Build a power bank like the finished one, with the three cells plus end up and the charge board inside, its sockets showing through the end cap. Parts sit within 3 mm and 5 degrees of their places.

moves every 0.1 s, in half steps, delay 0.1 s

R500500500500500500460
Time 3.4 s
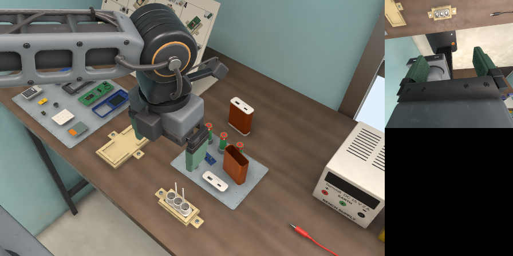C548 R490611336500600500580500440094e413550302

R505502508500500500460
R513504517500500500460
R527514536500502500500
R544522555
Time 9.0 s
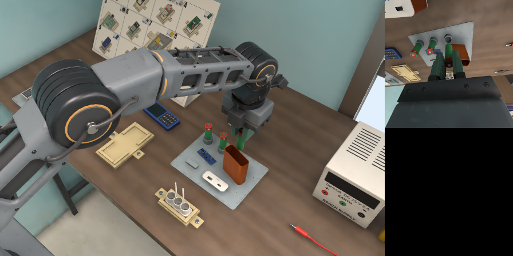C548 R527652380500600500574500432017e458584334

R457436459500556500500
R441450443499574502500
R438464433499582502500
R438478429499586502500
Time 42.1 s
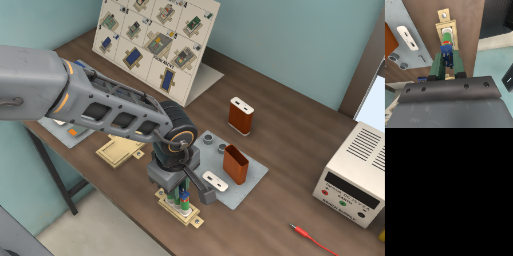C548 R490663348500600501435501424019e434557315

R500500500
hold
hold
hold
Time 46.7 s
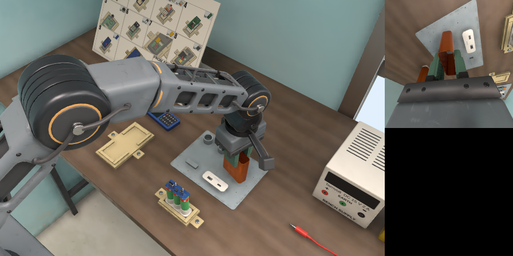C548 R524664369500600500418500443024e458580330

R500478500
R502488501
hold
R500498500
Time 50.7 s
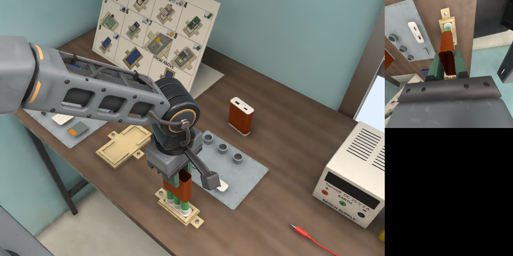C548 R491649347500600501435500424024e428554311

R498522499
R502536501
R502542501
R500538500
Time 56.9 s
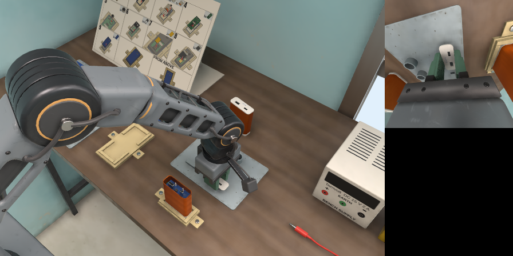C548 R512678363500600500433500426024e455576328

R497468498
R498478499
R500488500
hold
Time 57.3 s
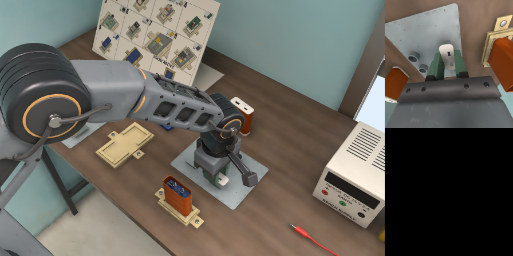C548 R512673363500600500433500426024e453574327

hold
hold
R500490500
R498476499
R491456492
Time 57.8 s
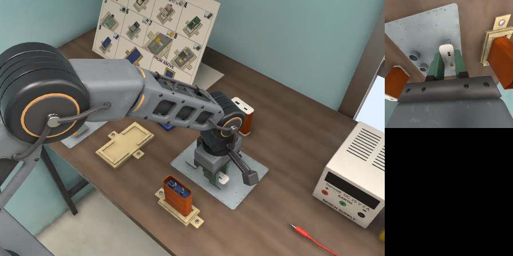C548 R512671363500600500433500426024e453573327

R479442485
R464432471500498500500
R451432461
R439442451
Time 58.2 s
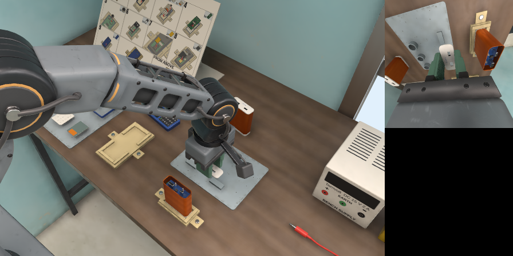C548 R506658359500600500433500426024e446566323

R434460450499498502500
R440482453
R451502458499498502500
R469518474
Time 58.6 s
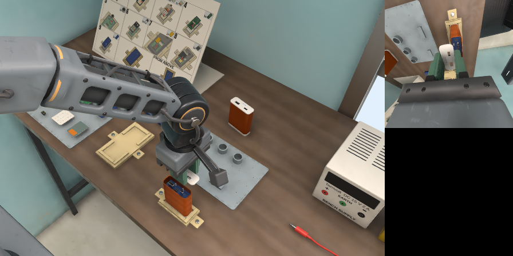C548 R493652349500600500434500425024e433556314

R486524489
R496522500
R499516502
R502508501
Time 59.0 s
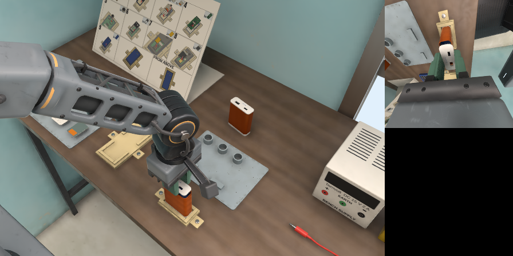C548 R490656346499600500434500425024e431555313

R502504501
hold
hold
R499502502500498500500
R501506503500496500500
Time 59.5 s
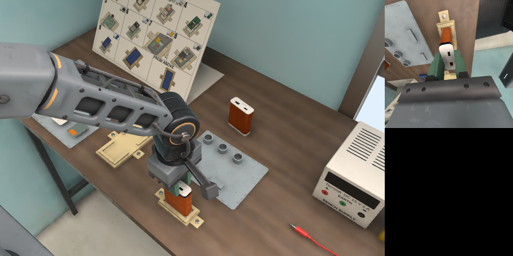C548 R490657346499600500434500425024e432556313

R501512503
R502514501
R499514502
R497512501
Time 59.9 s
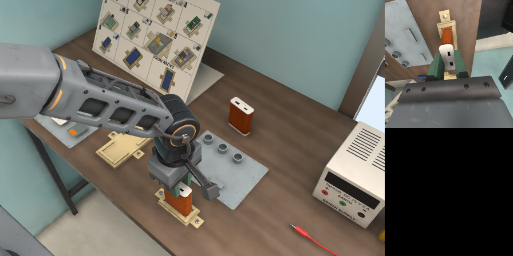C548 R491659347499600500436500423024e433556314

R497516501
R497518501
R497520501
hold
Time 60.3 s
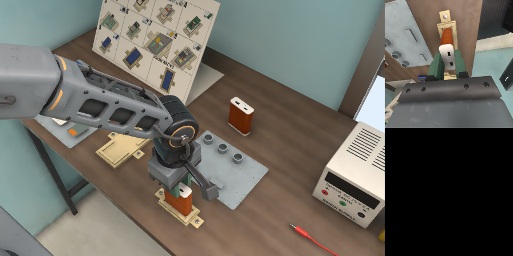C548 R491659347500600500436500423024e433556314

hold
R497510501
R499502502
R499496502
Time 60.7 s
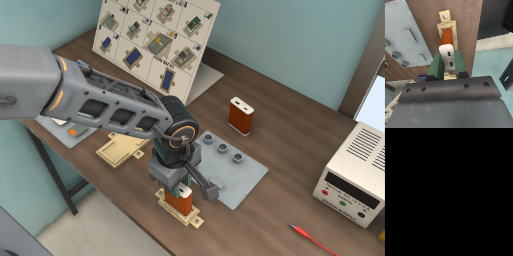C548 R491659347500600500436500423024e433557314

R500492500
R500492500
hold
hold
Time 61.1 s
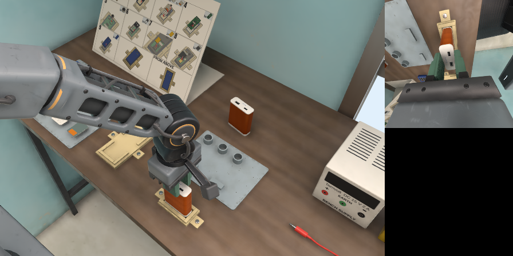C548 R490658347500600500436500423024e433556314

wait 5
R498502499
R498504499
R499506502
R499506502500500500516
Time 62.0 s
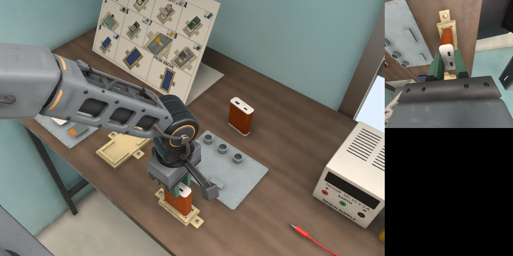C548 R490659347500600500436500423024e433556314

R499504502
hold
R500504500
hold
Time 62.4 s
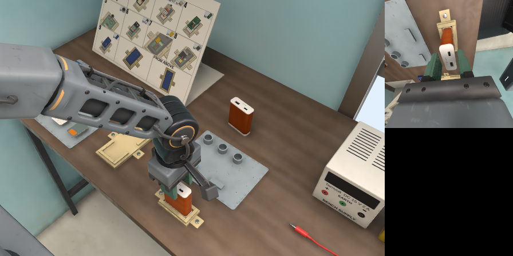C548 R490660347500600500436500423040e433557314

hold
R500498500
R500488500
R500474500
R500452500
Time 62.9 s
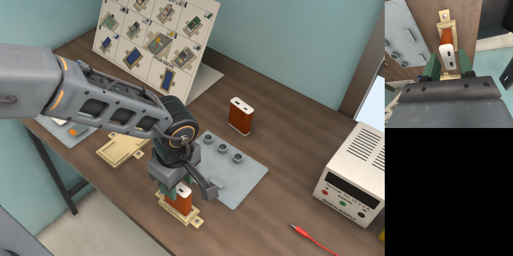C548 R490658347500600500436500423040e432556314

R500434500
R498432499
R500440500
R502458501
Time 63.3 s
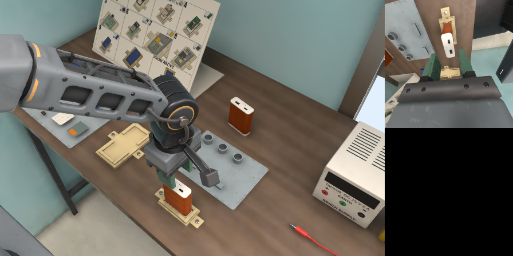C548 R490645347500600500436500423040e426553310

R503474502
R502488501
hold
hold
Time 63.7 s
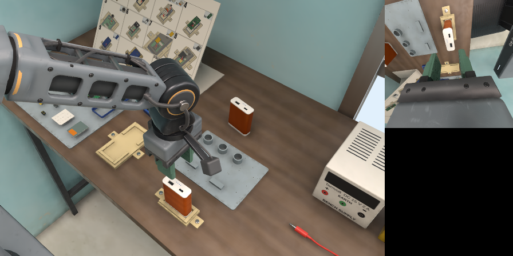C548 R490640347500600500436500423040e425553309

hold
hold
hold
hold
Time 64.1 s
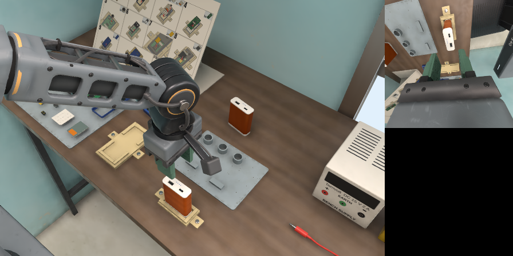C548 R490640347500600500436500423040e425553309

hold
hold
hold
hold
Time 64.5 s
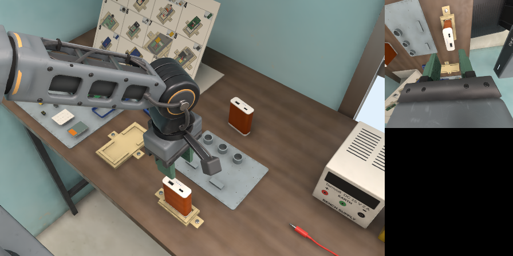C548 R490640347500600500436500423040e425553309

done
